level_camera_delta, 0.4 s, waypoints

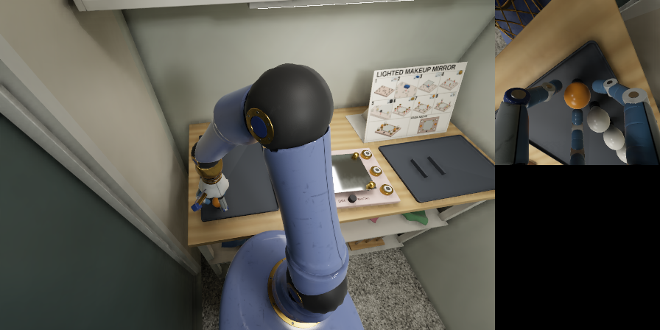R -104 655 336, 0 100 0, -56 0 83, 51, tips 0 -33 147, 29 16 147, -29 17 146. Base. Camera 706, 0 80 60, 100 0 0

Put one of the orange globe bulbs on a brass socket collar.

R500501500500500500494t500504500i497499500m503499500 B500500500
